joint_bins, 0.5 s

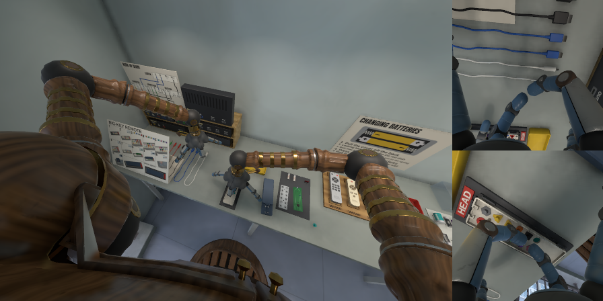R joints 13 72 -110 109 65 -77 -68, 466 103 39, 1 1 -100, -98 18 -1, 11, tips 0 -15 163, 145 0 158, 0 15 163, -146 0 157. L joints 57 99 -127 108 87 -52 -81, 594 382 78, -1 0 -100, 64 77 -1, 7, tips 0 13 163, 146 0 158, 0 -13 163, -146 0 158. Torso joints 402. Base. Head 20 52. Camera 108 29 840, 58 21 -79, 34 -94 0

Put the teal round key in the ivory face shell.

128 132 129 131 132 128 130 15 128 128 128 128 128 128 128 128 128 128 128 128 128 129 128 128 129 128 128 9 128 128 128 128 128 128 128 128 128 128 128 128 127 128 128 128 128 128
